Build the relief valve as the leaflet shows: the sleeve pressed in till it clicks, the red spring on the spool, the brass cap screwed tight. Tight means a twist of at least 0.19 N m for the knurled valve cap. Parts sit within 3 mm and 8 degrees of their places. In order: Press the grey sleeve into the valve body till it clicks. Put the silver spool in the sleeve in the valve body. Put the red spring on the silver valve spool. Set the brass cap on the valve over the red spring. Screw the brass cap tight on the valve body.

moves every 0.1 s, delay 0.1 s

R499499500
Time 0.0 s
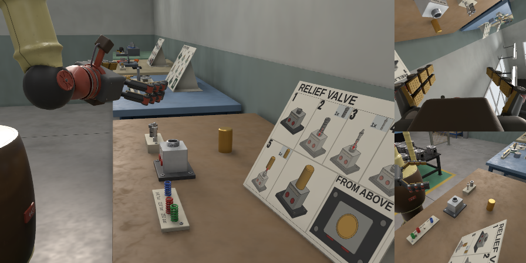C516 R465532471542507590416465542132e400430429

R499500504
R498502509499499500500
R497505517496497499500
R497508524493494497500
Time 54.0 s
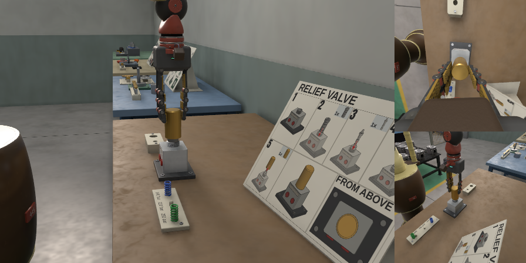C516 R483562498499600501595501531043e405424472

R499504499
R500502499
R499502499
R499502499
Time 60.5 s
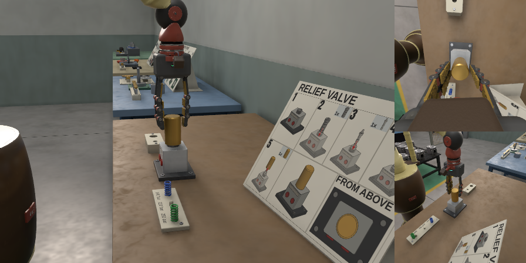C516 R483565498499600501588500548054e407426472

R499498499500448499500
R499498499500447499500
R499498499500448499500
R499498499501457499500
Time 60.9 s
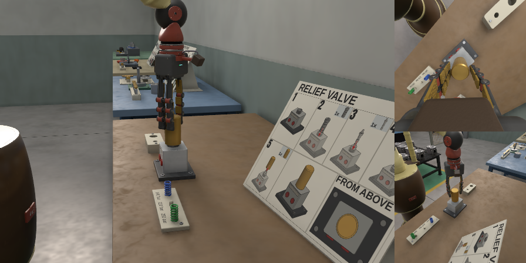C516 R483565498499600500520500598054e407426472

R499498499501467500500
R499498498500482500500
R499499499500494500500
hold
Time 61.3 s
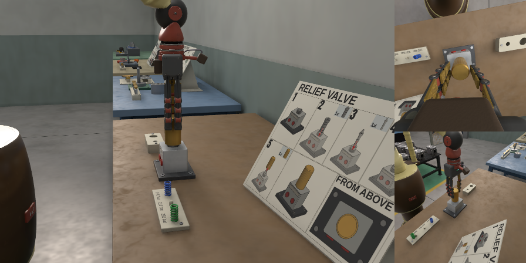C516 R483564498499600501489499599054e407426472

R499498499500500500485
hold
hold
hold
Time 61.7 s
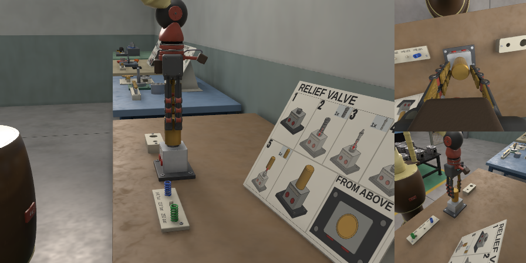C516 R483564498499600501489499599054e407426472

hold
hold
hold
hold
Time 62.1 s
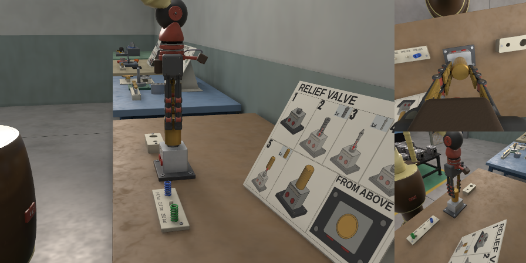C516 R483564498499600501489499599044e407426472

R499499499500502500500
R499499499500512500493
R499499499500525500504
R499499499500538500500
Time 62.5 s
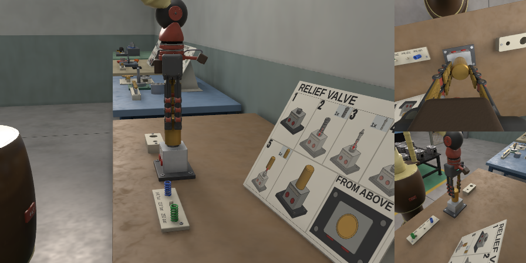C516 R483564498499600501501499600044e407426472

R499499499500548500500
R499499499500552501500
R499499499500552501500
R499499499500552501500
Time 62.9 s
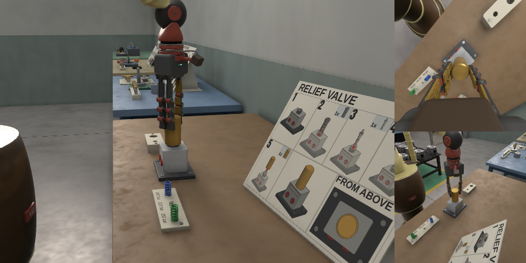C516 R483565498499600501565500576044e407426472

R499499499500553501500
R499499499500553501500
R499499499500553501500
R499499500500553501500
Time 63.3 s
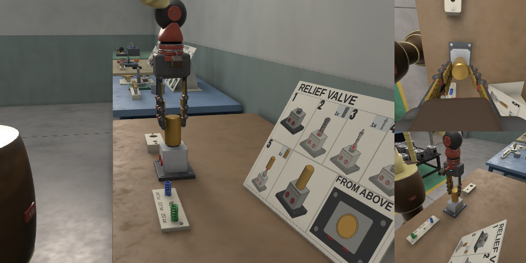C516 R483565498500600501600500509044e407426472

R499499500500553501500
R499498500501552501500
R499498499501552501500
R500499499501553501500
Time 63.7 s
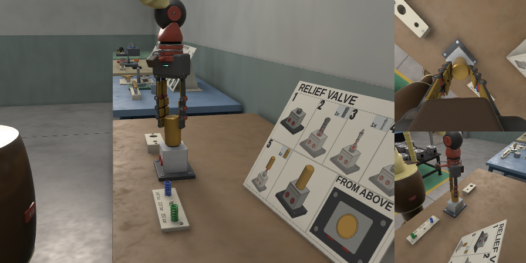C516 R483565498500600500578500437044e407426472

R500499499501553501500
R500499499501553501500
R500498499501553500500
R500498499501553500500
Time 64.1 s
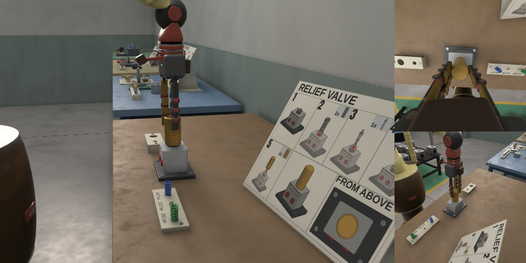C516 R483565498499600500511500401044e407426472

R500498499500552500500
R500498499500552500500
R500498499500553500500
R500498499500553500500
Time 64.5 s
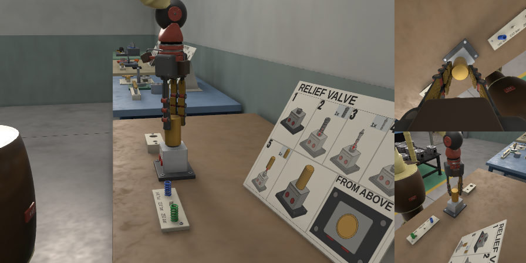C516 R483565498499600501439500421044e407426472

R500498499500553501500
R500498499500553501500
R500498499500553501500
R500498499500552500500
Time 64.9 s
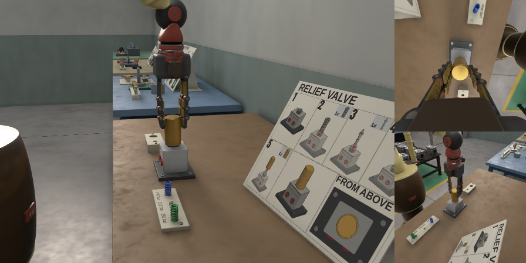C516 R483565499499600501401499487044e407426472

R500498499500552501500
R500498499500553501500
R499498499500552501500
R499498498500543501500
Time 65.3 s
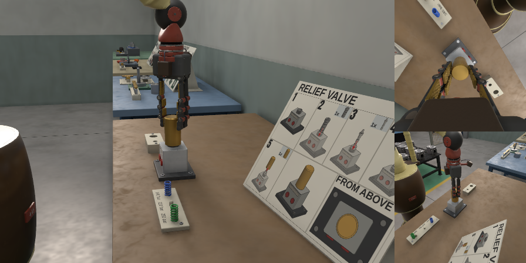C516 R483565499499600501420499560044e407426472

R499498498500533501500
R499498498500519500500
hold
hold
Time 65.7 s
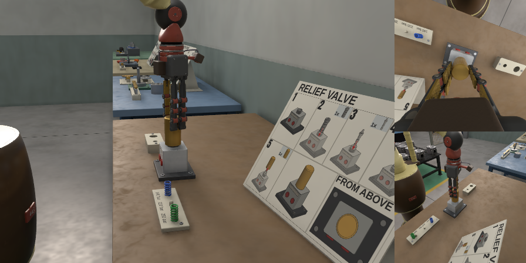C516 R483565499499600500450499586044e407426472

hold
R499498499500500500515
R499498499500500500510
hold
hold
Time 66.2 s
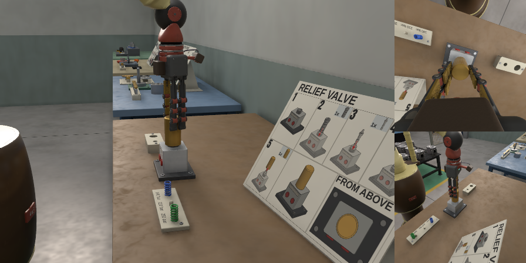C516 R483565498499600500450499586052e407426472

hold
hold
R499498499500493500500
R499498499500481500500
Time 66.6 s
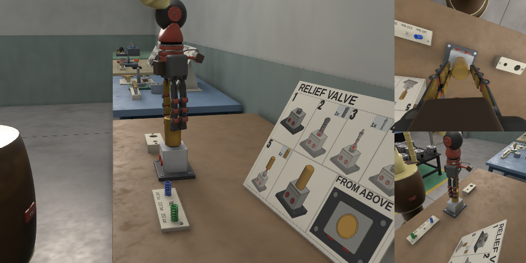C516 R483565498499600500447499585054e407426472

R499498499501468500500
R499499499501457499500
R499499498500450499500
R499498498500448499500
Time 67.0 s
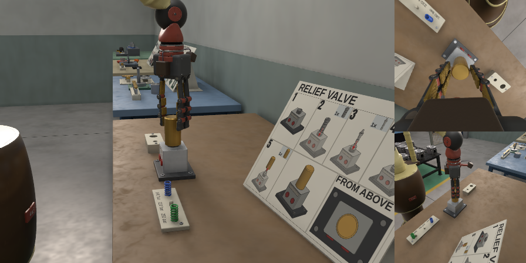C516 R483565498499600501405499532054e407426472

R499498499500447499500
R499498499500447499500
R499498499500447500500
R499498499500448500500
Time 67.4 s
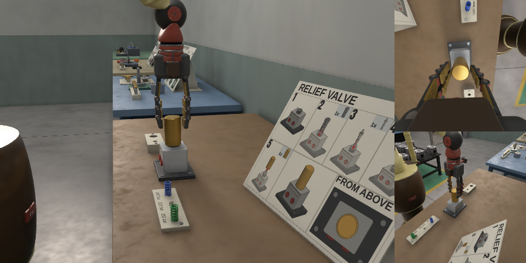C516 R483565498499600501406499465054e407426472

R499499499500448499500
R499499499500447499500
R499498499500447499500
R499498499501448499500
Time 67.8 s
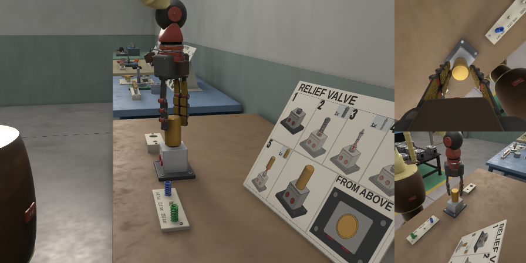C516 R483565499500600501466500406054e407426472

R499498499501448499500
R499498498500447499500
R499498499500447499500
R499498499500448499500
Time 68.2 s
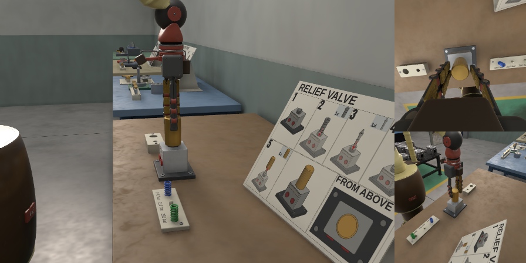C516 R483565498499600501533501406054e407426472

R499498499500448499500
R499499499500447499500
R499499499500447499500
R499498499500448499500
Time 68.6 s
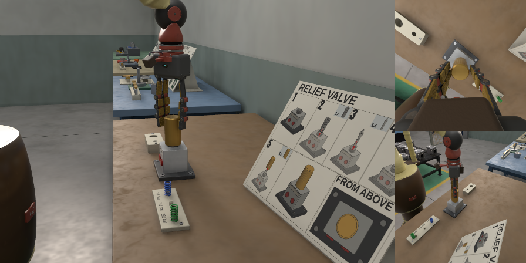C516 R483565498499600501589501455054e407426472

R499498499500448499500
R499498499500447499500
R499499499500447499500
R499499499500448499500
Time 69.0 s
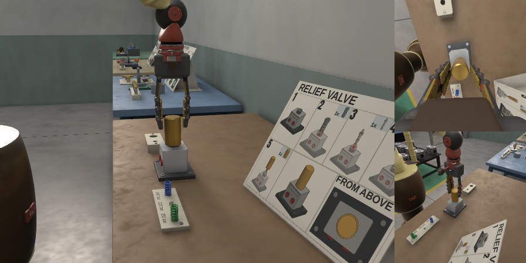C516 R483565499499600501595500531054e407426472

R499499499500448499500
R499498499500447499500
R498498499500447499500
R498498498500447499500
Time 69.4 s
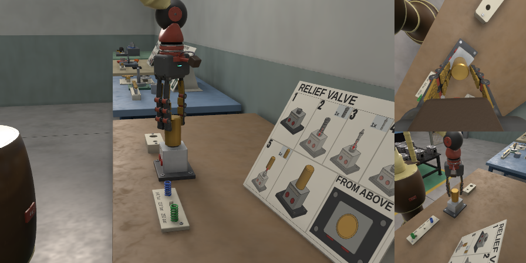C516 R483565499499600501547500588054e407427472

R499498498500453499500
R499498499500462500500
R499498499500474500500
hold
